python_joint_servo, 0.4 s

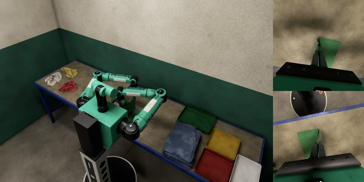R joints 100 5 -93 116 98 -84 111, 362 87 196, 0 0 -100, 1 100 0, 4. L joints 92 29 -88 99 92 -93 -110, 577 85 195, 0 1 -100, -1 -100 -1, 4. Torso joints 616. Base. Camera -639 -777 1470, 64 44 -63, 56 -83 0
right.servo_j([1.745, 0.094, -1.627, 2.028, 1.703, -1.458, 1.930])
right.gripper.move(0.004)
left.servo_j([1.597, 0.500, -1.530, 1.729, 1.600, -1.627, -1.918])
left.gripper.move(0.004)
torso.move(0.616)
base.move(0.000, 0.000, 0.000)

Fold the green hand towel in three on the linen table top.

right.servo_j([1.696, 0.191, -1.643, 2.112, 1.615, -1.378, 1.926])
right.gripper.move(0.002)
left.servo_j([1.600, 0.411, -1.576, 1.686, 1.563, -1.672, -1.875])
left.gripper.move(0.000)
